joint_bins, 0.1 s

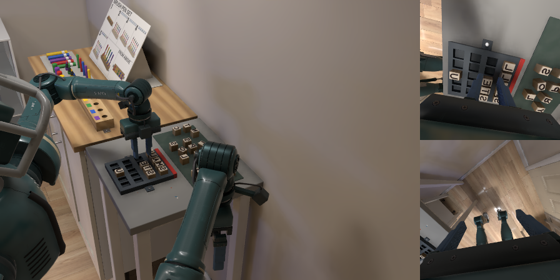R joints 101 18 -72 80 -83 113 -115, 478 -64 169, 0 0 -100, 0 -100 0, 110. L joints 21 94 -10 118 -81 98 -41, 334 418 56, 0 0 -100, 93 36 0, 31. Torso joints 300. Base. Camera 359 -667 837, 14 82 -56, 99 -14 3

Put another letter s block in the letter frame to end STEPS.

128 128 128 128 128 128 128 255 151 110 116 117 115 145 123 72 127 128 128 128
